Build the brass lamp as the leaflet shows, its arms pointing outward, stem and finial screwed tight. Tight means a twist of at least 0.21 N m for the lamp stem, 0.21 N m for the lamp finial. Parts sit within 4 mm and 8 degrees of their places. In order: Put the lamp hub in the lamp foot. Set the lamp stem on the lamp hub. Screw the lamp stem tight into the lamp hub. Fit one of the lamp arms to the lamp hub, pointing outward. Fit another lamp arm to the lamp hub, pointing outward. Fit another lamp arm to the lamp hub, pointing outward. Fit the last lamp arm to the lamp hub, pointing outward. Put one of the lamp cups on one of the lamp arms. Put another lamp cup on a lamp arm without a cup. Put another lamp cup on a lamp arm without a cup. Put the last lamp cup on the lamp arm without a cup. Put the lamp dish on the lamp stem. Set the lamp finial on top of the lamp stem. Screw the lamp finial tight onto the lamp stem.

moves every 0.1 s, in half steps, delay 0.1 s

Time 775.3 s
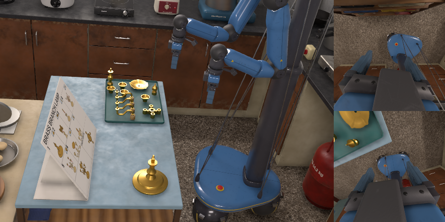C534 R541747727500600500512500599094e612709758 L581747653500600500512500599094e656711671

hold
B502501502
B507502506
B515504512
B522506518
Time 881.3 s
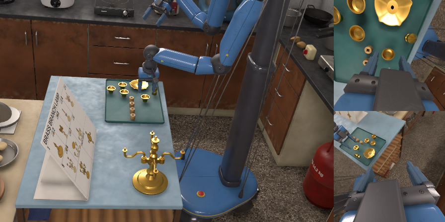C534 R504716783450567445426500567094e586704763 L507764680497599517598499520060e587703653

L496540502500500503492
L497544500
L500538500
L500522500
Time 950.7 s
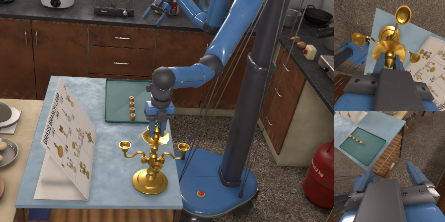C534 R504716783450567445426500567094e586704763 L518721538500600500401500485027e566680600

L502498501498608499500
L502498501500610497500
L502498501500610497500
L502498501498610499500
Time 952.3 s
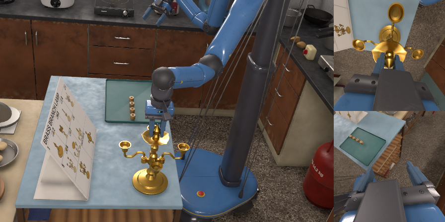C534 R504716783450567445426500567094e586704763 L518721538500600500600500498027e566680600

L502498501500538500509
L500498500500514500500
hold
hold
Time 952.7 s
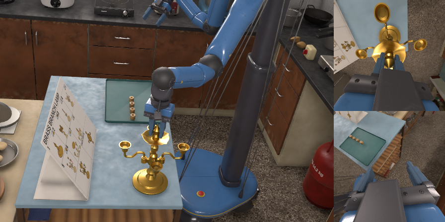C534 R504716783450567445426500567094e586704763 L518721538500600500596500473033e566680600

hold
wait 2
L502498501500494500500
L502498501500472500500
L500500500500444500500
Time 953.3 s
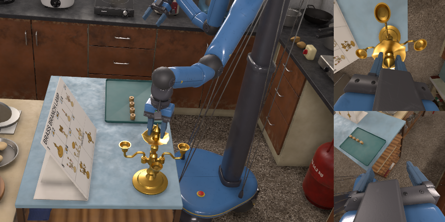C534 R504716783450567445426500567094e586704763 L518721538500600500597500475036e566680600

L500500500500418500500
L500500500500400500500
L500500500500392500500
L500500500500390500500
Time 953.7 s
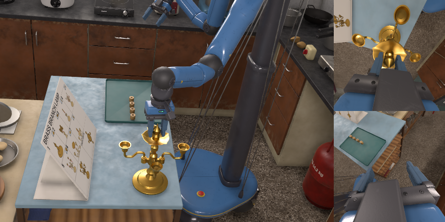C534 R504716783450567445426500567094e586704763 L518721538500600500595500532036e566679600

L500498500500392500500
L502498501500392500500
L502500501500392500500
L500500500500390500500
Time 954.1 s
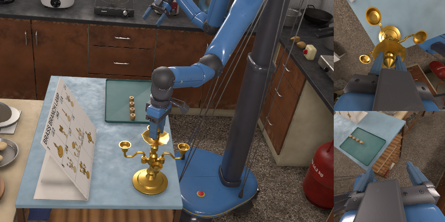C534 R504716783450567445426500567094e586704763 L518721538500600500540500592036e566679600

L500500500500390500500
L500500500500390500500
L500500500500392500500
L501498498499392502500
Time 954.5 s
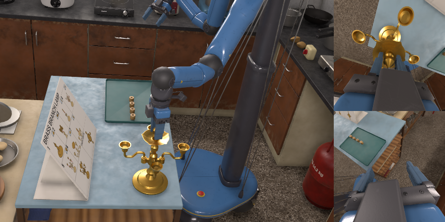C534 R504716783450567445426500567094e586704763 L518721538500600500458500591036e566679600

L501498498499390502500
L502500501500390500500
L500500500500392500500
L500498500500392500500
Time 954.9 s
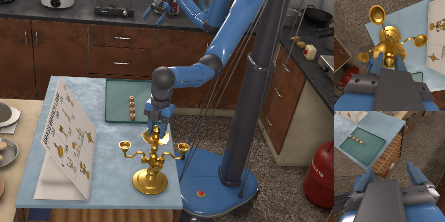C534 R504716783450567445426500567094e586704763 L519721538500600500405500530036e566680600

L500498500500390500500
L500500500499390502500
L500500500499390502500
L502500501500392500500
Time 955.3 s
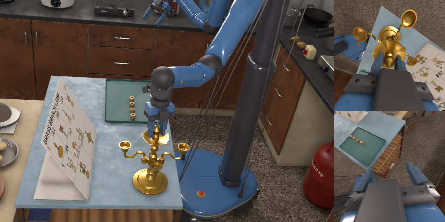C534 R504716783450567445426500567094e586704763 L518721538500600499414500449036e566679600

L502498501500392500500
L500500500499390502500
L500500500499390502500
L500500500500394500500
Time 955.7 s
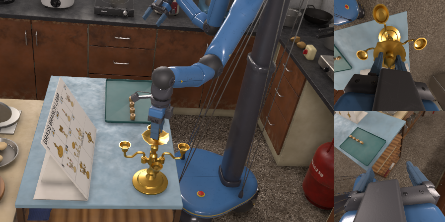C534 R504716783450567445426500567094e586704763 L519721538500600499480500402036e566680600

L500498500500410500500
L500498500500430500492
L500500500500462500500
L500500500500488500500
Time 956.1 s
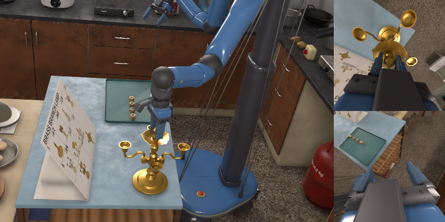C534 R504716783450567445426500567094e586704763 L519721538501600500546500411036e565679600

L500500500500498500492
hold
hold
L502500501500502500492
